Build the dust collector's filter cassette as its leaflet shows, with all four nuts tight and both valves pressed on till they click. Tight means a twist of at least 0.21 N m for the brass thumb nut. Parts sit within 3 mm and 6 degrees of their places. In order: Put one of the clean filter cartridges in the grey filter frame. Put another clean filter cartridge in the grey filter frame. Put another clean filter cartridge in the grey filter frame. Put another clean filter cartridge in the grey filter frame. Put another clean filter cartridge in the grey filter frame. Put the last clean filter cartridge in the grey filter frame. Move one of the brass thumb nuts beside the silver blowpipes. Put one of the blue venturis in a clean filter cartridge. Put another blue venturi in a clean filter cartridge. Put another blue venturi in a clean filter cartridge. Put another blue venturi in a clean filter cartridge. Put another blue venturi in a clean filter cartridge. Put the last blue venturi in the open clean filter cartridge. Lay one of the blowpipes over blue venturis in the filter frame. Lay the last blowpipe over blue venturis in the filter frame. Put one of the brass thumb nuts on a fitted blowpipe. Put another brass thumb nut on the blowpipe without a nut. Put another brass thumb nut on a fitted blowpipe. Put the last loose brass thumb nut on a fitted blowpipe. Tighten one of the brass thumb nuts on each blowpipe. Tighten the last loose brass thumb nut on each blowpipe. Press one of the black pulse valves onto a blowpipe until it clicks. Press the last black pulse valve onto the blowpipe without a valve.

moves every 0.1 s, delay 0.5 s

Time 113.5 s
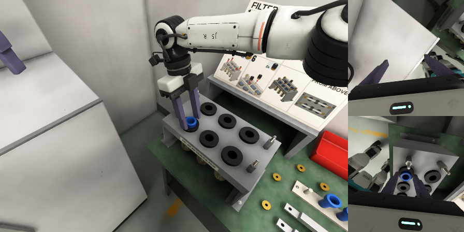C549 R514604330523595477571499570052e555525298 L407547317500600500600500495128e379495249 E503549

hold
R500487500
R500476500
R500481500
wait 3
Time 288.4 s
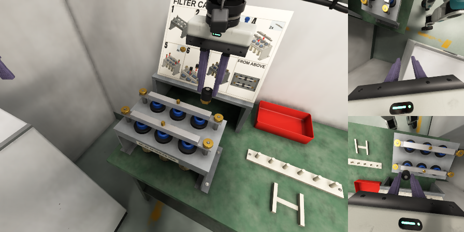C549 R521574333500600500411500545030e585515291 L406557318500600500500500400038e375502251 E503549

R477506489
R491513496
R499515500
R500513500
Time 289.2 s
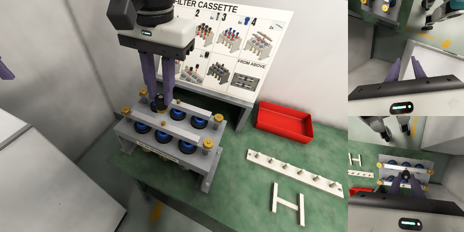C549 R492570320500600500410500545030e562508293 L406557318500600500500500400038e375502251 E503549

R501510500
R501520500
R500520500
R500514500
R500510500
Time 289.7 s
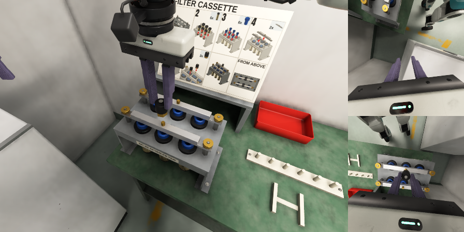C549 R492573320500600500410500545030e563510294 L406557318500600500500500400038e375502251 E503549

R500509500
R500508500
R500508500
R500509500
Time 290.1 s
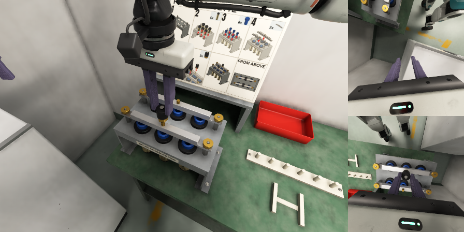C549 R492579320500600500411500545030e563513295 L406557318500600500500500400038e375502251 E503549

R500510500
R500510500
R500506501
R500502501
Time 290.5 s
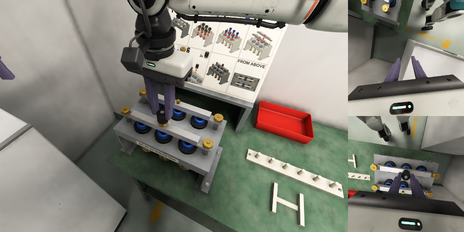C549 R492583320500600500410500545030e563515296 L406557318500600500500500400038e375502251 E503549

R500499501
R500498501
hold
hold
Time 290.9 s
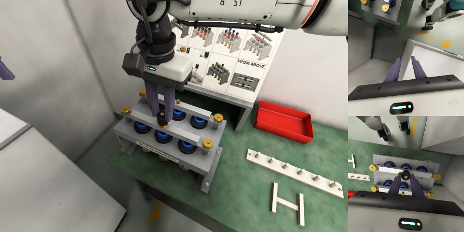C549 R492585320500600500411500545030e564516296 L406557318500600500500500400038e375502251 E503549

R500499501501500500515
R500500501501500500514
hold
hold
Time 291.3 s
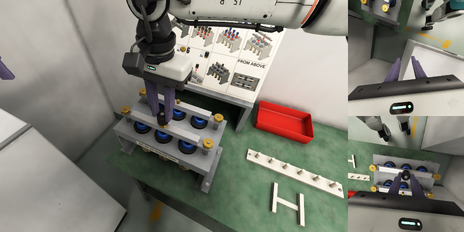C549 R492585319500600500410500545030e564516296 L406557318500600500500500400038e375502251 E503549

hold
R500500499
hold
hold
hold
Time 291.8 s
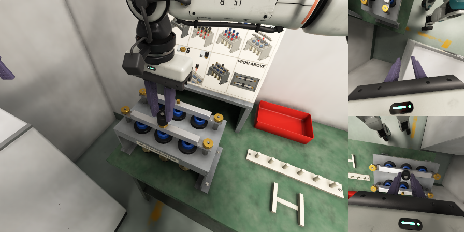C549 R492585320500600500410500545043e564516296 L406557318500600500500500400038e375502251 E503549

R500490500499501499500
R501480501499502499500
R502482502500505500500
R504490503500509500500
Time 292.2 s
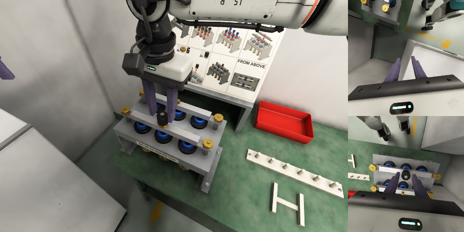C549 R492585320500600501410500545044e564516296 L406557318500600500500500400038e375502251 E503549

R506495506500512500500
R508497508500513500500
R510498510499515501500e506495498
R511499511499517501500e507496498
